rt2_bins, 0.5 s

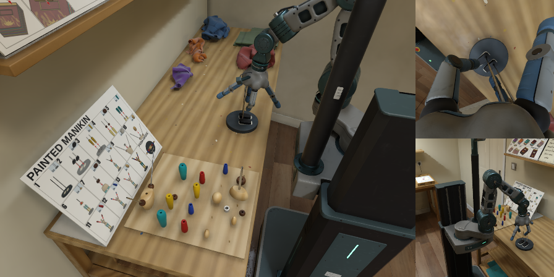R 232 396 121, -3 13 -99, 98 20 0, 36, tips 0 -28 158, 121 0 141, 0 28 158, -119 0 143. Base. Camera -670 307 758, 70 20 -68, 28 -96 0

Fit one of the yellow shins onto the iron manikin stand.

0 127 128 132 128 128 128 197 128 128 128 128 128 128 128 128 128 126 128 127 128 128 128
